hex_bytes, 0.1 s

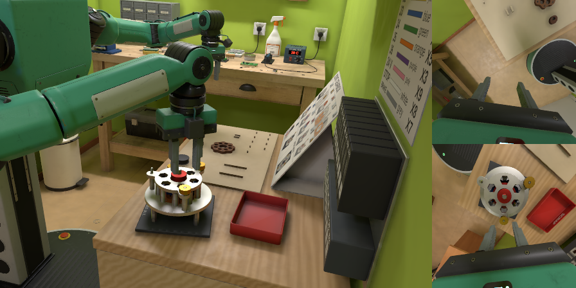R -42 338 645, 0 100 0, 88 0 47, 37. L -10 319 1340, 0 100 0, -84 0 -54, 60. Camera 503, 2 41 91, 100 -6 0

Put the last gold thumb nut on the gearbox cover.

8498267E9800802695A9E801800800800800800736
